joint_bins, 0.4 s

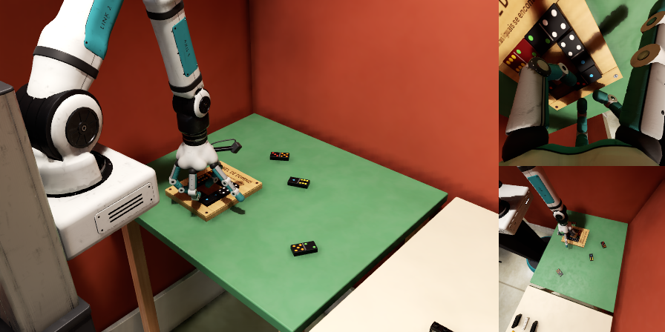R joints -9 35 132 1 13 -167, 417 60 803, -1 0 -100, -100 10 1, 36, tips 0 -26 132, 112 -37 130, 16 21 133, -15 21 133, -112 -37 129. Torso joints 705. Base. Camera -300 -720 1535, 64 55 -53, 63 -77 -3

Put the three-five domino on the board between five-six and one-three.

129 127 129 134 127 125 62 128 128 128 129 128 128 129 129 129 127 129 129 128 128 128 128 128 128 128
